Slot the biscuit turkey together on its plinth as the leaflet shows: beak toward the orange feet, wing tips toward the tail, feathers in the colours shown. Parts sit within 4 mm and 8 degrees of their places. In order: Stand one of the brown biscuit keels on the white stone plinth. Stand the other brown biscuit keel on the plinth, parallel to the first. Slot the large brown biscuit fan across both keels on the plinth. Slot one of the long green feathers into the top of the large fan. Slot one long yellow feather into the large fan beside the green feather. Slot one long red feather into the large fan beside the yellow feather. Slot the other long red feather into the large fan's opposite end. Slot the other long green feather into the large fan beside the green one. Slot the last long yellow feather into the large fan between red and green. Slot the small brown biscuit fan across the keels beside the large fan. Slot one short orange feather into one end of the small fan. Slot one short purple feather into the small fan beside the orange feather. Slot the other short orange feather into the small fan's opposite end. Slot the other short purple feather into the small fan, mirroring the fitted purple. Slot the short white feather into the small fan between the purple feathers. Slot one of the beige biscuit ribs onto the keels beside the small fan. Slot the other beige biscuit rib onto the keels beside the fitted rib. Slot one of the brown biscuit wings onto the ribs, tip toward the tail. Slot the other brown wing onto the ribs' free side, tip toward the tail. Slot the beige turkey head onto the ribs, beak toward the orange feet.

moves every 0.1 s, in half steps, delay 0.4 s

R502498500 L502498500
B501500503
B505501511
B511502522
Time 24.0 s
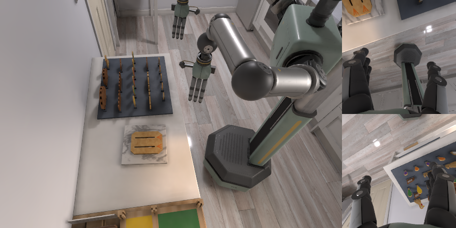C554 R525667518500600500476500403126t500425645i523574647m500574647r477574647e595589539 L543672411500600500524500597126t500576645i523426647m500426647r477426647e562592341

R500500498 B516503533
B520503544
B524504553
B528506562
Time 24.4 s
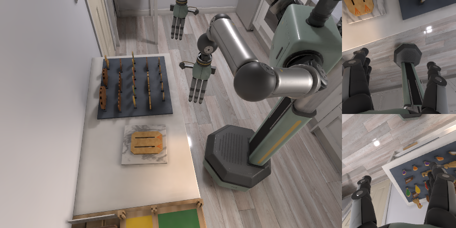C554 R522667516500600500478500402126t500425645i523574647m500574647r477574647e593589538 L543672408500600500522500598126t500576645i523426647m500426647r477426647e562592339

B531507568
B533507572
B535507575
B536508578
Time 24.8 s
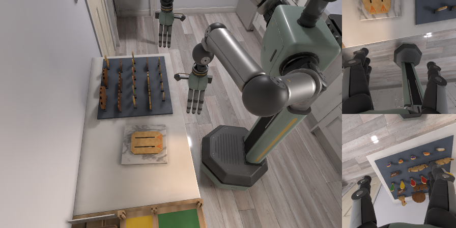C554 R502667496500600500492500400126t500425645i523574647m500574647r477574647e572589529 L537672392500600500508500600126t500576645i523426647m500426647r477426647e566592328

B536508579
B535507577
B533507573
B531507569
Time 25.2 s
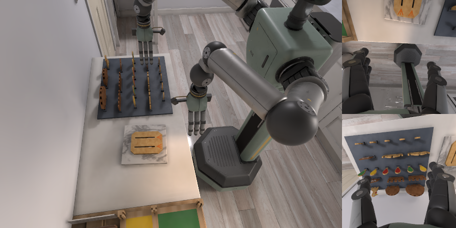C554 R477667458500600500514500401126t500425645i523574647m500574647r477574647e539589507 L534672365500600500486500599126t500576645i523426647m500426647r477426647e576592310

B529506563
B525505555
B521504546
B516503536
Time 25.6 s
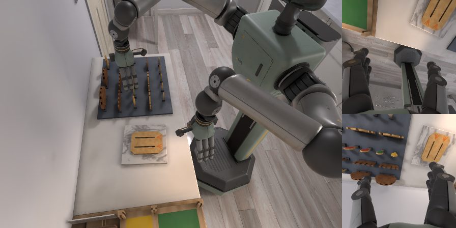C554 R461667415500600500536500407126t500425645i523574647m500574647r477574647e509589477 L538672337500600500464500593126t500576645i523426647m500426647r477426647e592592293

B511502525
B506501514
hold
hold
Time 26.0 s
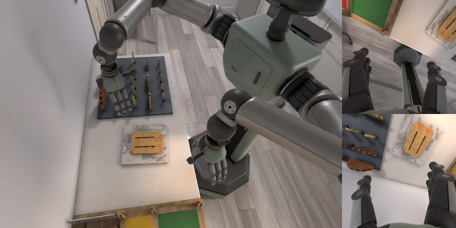C554 R456667383500600501551500414126t500425645i523574647m500574647r477574647e493589450 L544672319500600500449500586126t500576645i523426647m500426647r477426647e606592283

hold
L500500502
hold
hold
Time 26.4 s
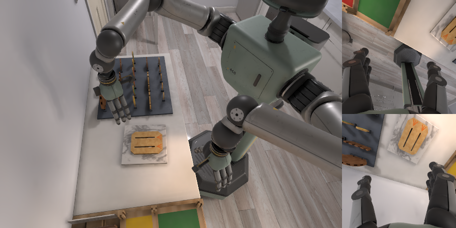C554 R455667376500600500554500416126t500425645i523574647m500574647r477574647e489589442 L546672315500600500446500584126t500576645i523426647m500426647r477426647e610592280

hold
hold
R503502510500510500500e502498500 L495502507504486500500e492496505
R502506516500518500500e503492508 L485508508508474499500e491490507
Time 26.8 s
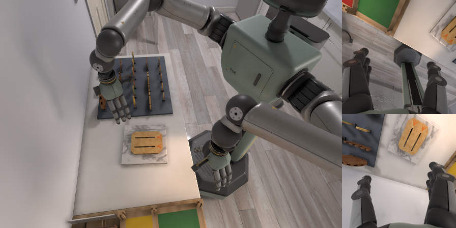C554 R455667376500600500554500416126t500425645i523574647m500574647r477574647e489589442 L546672315500600500446500584126t500576645i523426647m500426647r477426647e610592281

R500506520500520500500e503488512 L481510510508470499500e489486509
R500504520500522500500e503488512 L483510512508468499500e491486509
R502504518500522500500e503490510 L485510512508468501500e493490507
R504506518500522500500e503490510 L485510510508468501500e494494505
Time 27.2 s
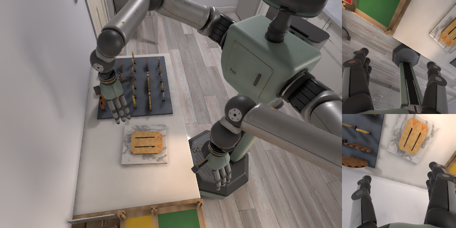C554 R455668377500600501550500413126t500425645i523574647m500574647r477574647e489588442 L545673316501600502440498580126t500576645i523426647m500426647r477426647e609591281

R502506518500522500500 L485512510508468501500
R502506518498522500500e501496512 L485512512510470499500
R500506520500522500500 L483512512510470499500
R500504520500522500500e501498510 L483512512508468501500
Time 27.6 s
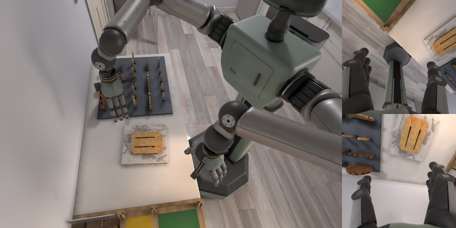C554 R455669381500600501535500406126t500425645i523574647m500574647r477574647e490585446 L541676318500600508423494564126t500576645i523426647m500426647r477426647e608588283

R502506518500522500500 L485510510508468501500
R502506518500520500500 L485508512508468499500
R502508518500520500500 L483510510508470499500
R502508518500522500500 L483512510510470501500e493514495
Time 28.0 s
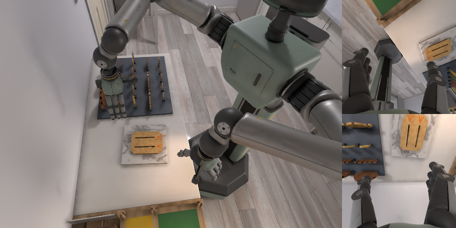C554 R455671385500600500519500402126t500425645i523574647m500574647r477574647e490584449 L537679320498599515410491544126t500576645i523426647m500426647r477426647e606591282

R502508518500522500500 L483510510510468501500
R502506518500522500500 L485510510508468499500
R502506518500522500500 L485510512508470499500e495530492
R500506518498522500500 L485510512508470501500
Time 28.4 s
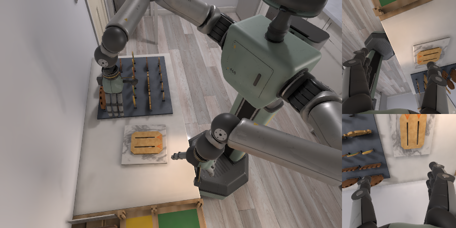C554 R455673388500600500503500400126t500425645i523574647m500574647r477574647e490585453 L533681322494598520403490521126t500576645i523426647m500426647r477426647e605595281

R500506518500520500500 L487512509508468501500
R500506518500520500500 L489510509508468499500
R502508516500522500500 L487510511510470499500
R502506516500522500500 L485512510510470501500
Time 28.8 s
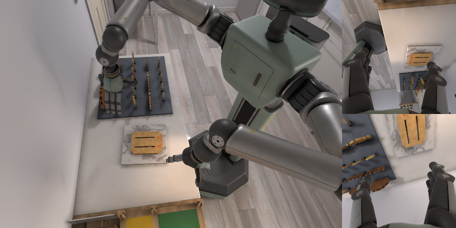C554 R455675392500600500486500401126t500425645i523574647m500574647r477574647e488587457 L529684325489596525401490496126t500576645i523426647m500426647r477426647e605599279

R500506518500522500500e499502508 L485510510508468501500
R502506518500522500500 L485510510508468499500
R502504518500520502500 L485510510508470499500
R502506518500522500500 L485512510508470501500
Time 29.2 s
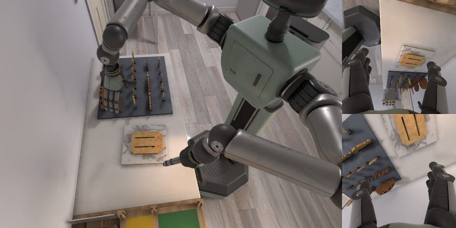C554 R455676395500600500470500405126t500425645i523574647m500574647r477574647e487589460 L526686327484595528404492473126t500576645i523426647m500426647r477426647e605603278

R502506518500522500500 L487510511508470501500
R502506518500522500500 L487512511510468499500
R502506518500520500500 L485512512510468499500
R502506516500520500500 L487512509508472499500
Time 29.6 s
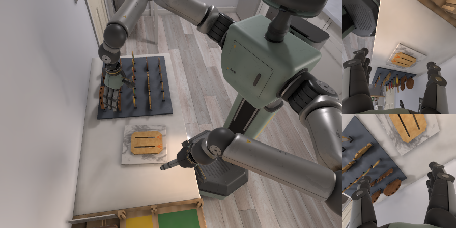C554 R455678399500600500455500411126t500425645i523574647m500574647r477574647e487590464 L522689329477593529413494450126t500576645i523426647m500426647r477426647e605607277

R501502510 L493506507504484502500e494504501
R502500504500504500500 L498500504502494502500
hold
hold
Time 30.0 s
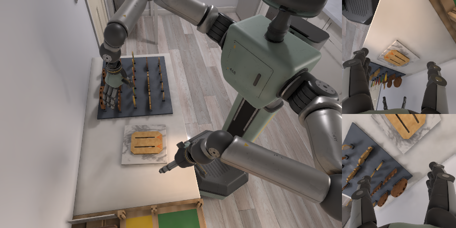C554 R455680403500600500441500419126t500425645i523574647m500574647r477574647e487592467 L518692331471591529428499431126t500576645i523426647m500426647r477426647e604611276

hold
hold
R502496502
hold
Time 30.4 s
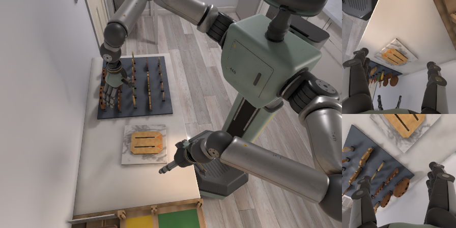C554 R455680403500600500438500422126t500425645i523574647m500574647r477574647e486592469 L517692332469591529431500427126t500576645i523426647m500426647r477426647e604612276

R504496502 L504498502
hold
L502498500
hold
R498502504500504500500t500503500i500497500m500497500r500497500
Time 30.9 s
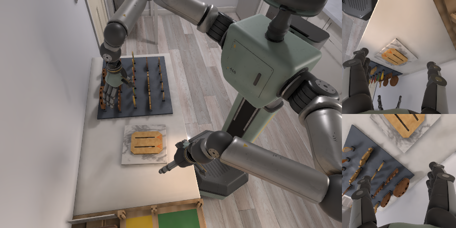C554 R455680403500600500438500421126t500425645i523574647m500574647r477574647e487592469 L517692332469591529431500428126t500576645i523426647m500426647r477426647e604612276

R493506513500512500500t500507500i500493500m500493500r500493500 L502498502
R492506521500518500500t500509500i500491500m500491500r500491500
R493506525500518500500t500510500i500490500m500490500r500490500
R492506523500518502500t500509500i500490500m500490500r500490500
R490508521500520502500t500508499i500490499m500490499r500490499
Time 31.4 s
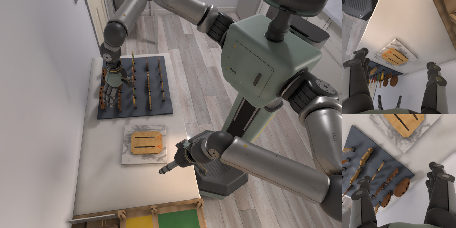C554 R454680404500600500436500423126t500427645i523571647m500571647r477571647e486592469 L518692331469591529431500428126t500576645i523426647m500426647r477426647e604612276

R492508521500520500500t500506499i500489499m500489499r500489499
R492508523500518500500t500506500i500489500m500489500r500489500
R492506523500518500500t500507500i500489500m500489500r500489500
R490504523500518500500t500508499i500489500m500489500r500489500
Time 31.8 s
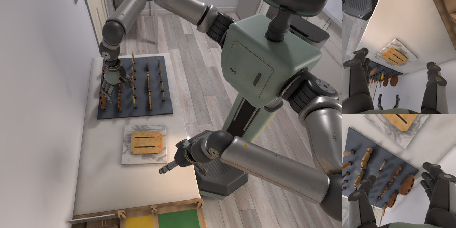C554 R452682409500600500426500433103t500438646i523559647m500559647r477559647e486594472 L518692332469591529431500428126t500576645i523426647m500426647r477426647e604612276

R490506523500520500500t500509500i500489500m500489500r500489500
R492508523500518500500t500510500i500489500m500489500r500489500
R492506521500518500500t500510500i500488500m500488500r500488500
R492506521500520502500t500510500i500488500m500488500r500488500e503502508
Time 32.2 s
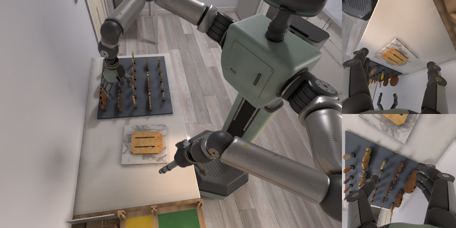C554 R450684414500600500417500444083t500445645i523545646m500545646r477545646e486596476 L517692332469591529431500428126t500576645i523426647m500426647r477426647e604612276

R492506521500518502500t500510500i500489500m500489500r500489500
R490506523500518500500t500510500i500495500m500495500r500495500
R490512523500518500500t500511500i500497500m500497500r500497500
R493522525500520500500t500512500
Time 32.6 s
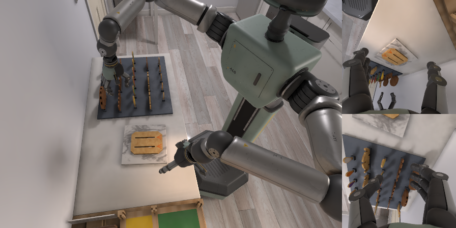C554 R447686418500600500410500456059t500455645i523532647m500532647r477532647e486598479 L517692332469591529431500428126t500576645i523426647m500426647r477426647e604612276

R493530525500520500500t500502499i500498500m500498500r500498500
R495534525500518500500t500508498i500494499m500494499r500494499
R495534525500518500500t500503500i500499500m500499500r500499500
R495534525500518502500t500504500i500501500m500501500r500501500
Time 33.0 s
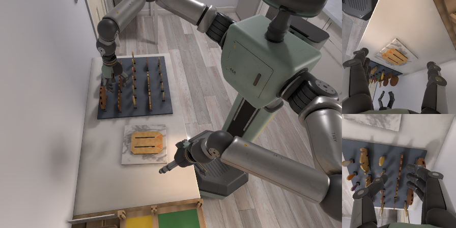C554 R445688423500600500405500470040t500467645i523524646m500524646r477524646e487600482 L518692332469591529431500428126t500576645i523426647m500426647r477426647e604612276

R498526518500514502500t500503500i500499500m500499500r500499500
R501512510t500509497i500496499m500496499r500496499
Rt500501500i500501500m500501500r500501500
R504496500500500500500
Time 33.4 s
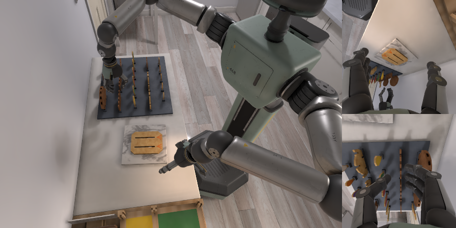C554 R443696429500600500401500484030t500473644i523521646m500521646r477521646e486604485 L517692332469591529431500428126t500576645i523426647m500426647r477426647e604612276

hold
R502506500
R500522500
R500536500e493510487
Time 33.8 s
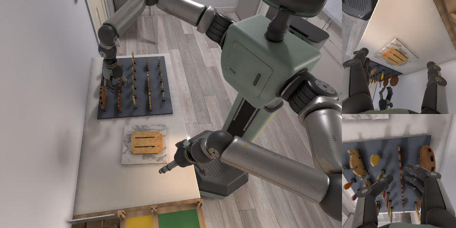C554 R443699431500600500401500488025t500477644i523520646m500520646r477520646e486606487 L517692332469591529431500428126t500576645i523426647m500426647r477426647e604612276

R500540500
R500540498
R500538498
R500538498
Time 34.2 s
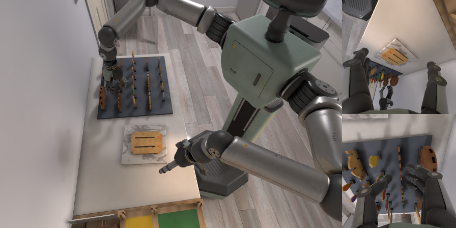C554 R443702430500600500401500488029t500476644i523522646m500522646r477522646e486607486 L518692332469591529431500428126t500576645i523426647m500426647r477426647e604612276

R500538498e493528491
R500538498
R500540498498498500500
R500530498
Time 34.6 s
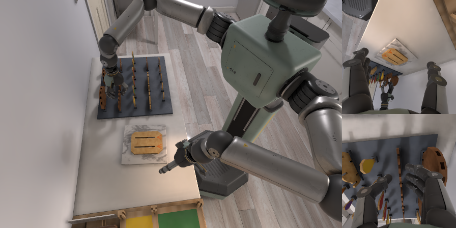C554 R442711430500600500401500488029t500475644i523522646m500522646r477522646e485610484 L517692332469591529431500428126t500576645i523426647m500426647r477426647e604612276

R502514502
hold
hold
hold
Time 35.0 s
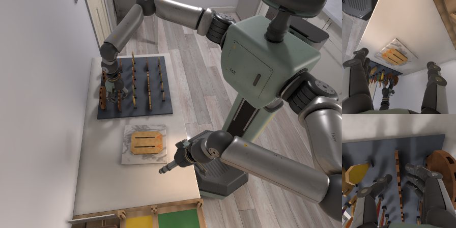C554 R441720430500600500401500487029t500475644i523522646m500522646r477522646e483616483 L517692332469591529431500428126t500576645i523426647m500426647r477426647e604612276

Rt500502500i500498500m500498500r500498500
Rt500504500i500496500m500496500r500496500
hold
Rt500504500i500496500m500496500r500496500
Rt500504500i500496500m500496500r500496500
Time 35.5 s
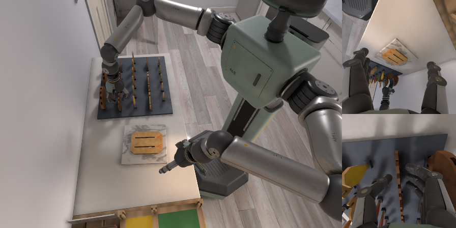C554 R441721430500600499401500487029t500476644i523522646m500522646r477522646e483617483 L518692332469591529431500428126t500576645i523426647m500426647r477426647e604612276

Ri500496500m500496500r500496500
Rt500504500i500496500m500496500r500496500
Ri500496500m500496500r500496500
Rt500504500i500496500m500496500r500496500
